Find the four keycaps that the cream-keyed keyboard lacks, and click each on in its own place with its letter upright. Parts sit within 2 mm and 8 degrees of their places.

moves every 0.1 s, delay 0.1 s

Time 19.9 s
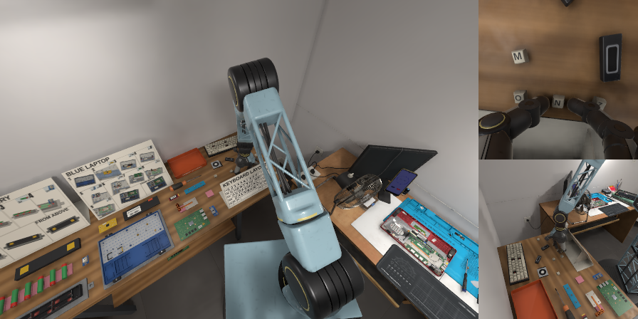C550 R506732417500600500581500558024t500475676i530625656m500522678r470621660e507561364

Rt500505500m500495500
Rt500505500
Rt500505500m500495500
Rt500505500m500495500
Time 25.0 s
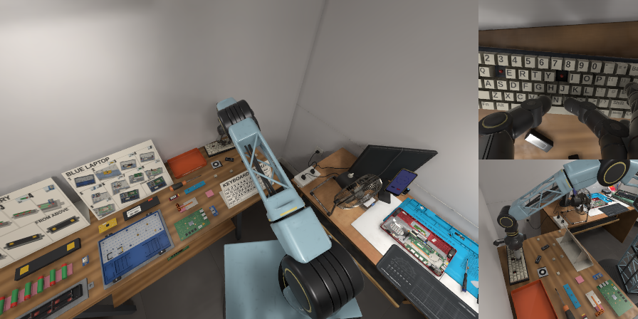C550 R476724475500600500589500545019t500477676i530601674m500519678r470605673e496600376

R501498500
R502494501501500499500
R505492503501500498500i500509495r500508495
R508493504502500496500i500515490m500501500
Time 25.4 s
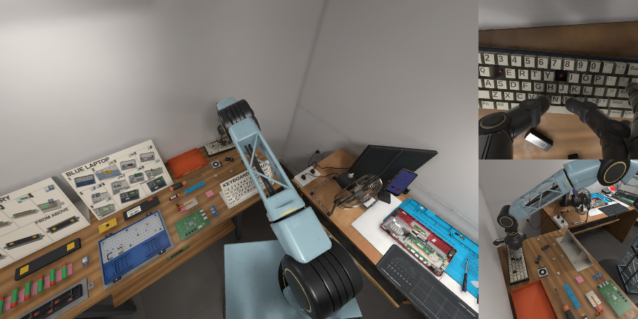C550 R477722476501600501589499545021t500476676i530602673m500520678r470606672e496598376

R511497505502500495500i500515490r500514490
R509500505502500495500i500512491r500509493
R507504504502500497500i500509492m500501500
R504507502i500506494r500505496
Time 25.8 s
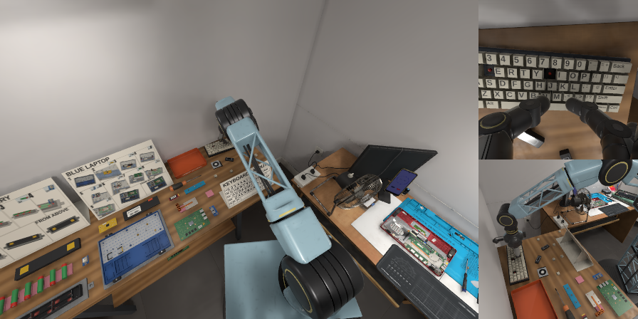C550 R481721478507600503589492545022t500476676i530619662m500521678r470615665e494599375

R502507500i500504496r500505496
R500506500i500503498
R500506500r500505496
R500507500r500505495
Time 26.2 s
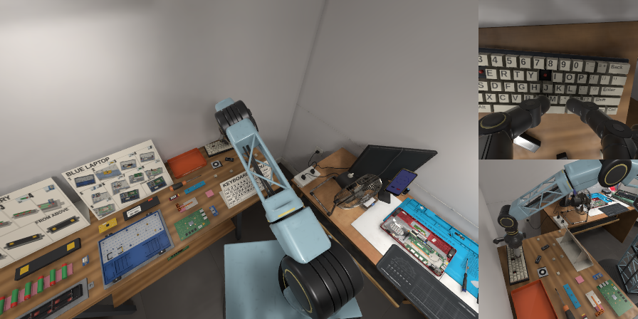C550 R481723478507600504589492545021t500477675i530625657m500522678r470620662e494600376

Rt500498501
R501505500500500499500r500504496
R501501500t500497502
R501494500
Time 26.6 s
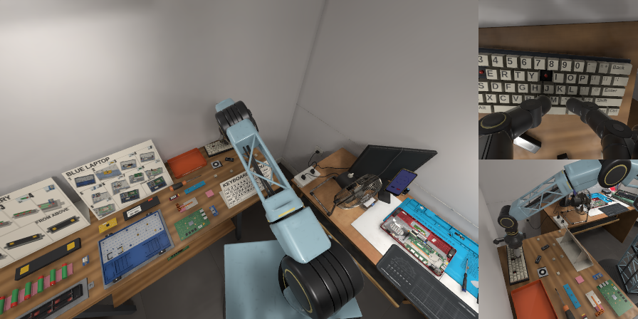C550 R481724478507600504589492545021t500478675i530625657m500522678r470620661e494600376

R501491500t500497502
R500492500t500499501
Rt500501500
hold
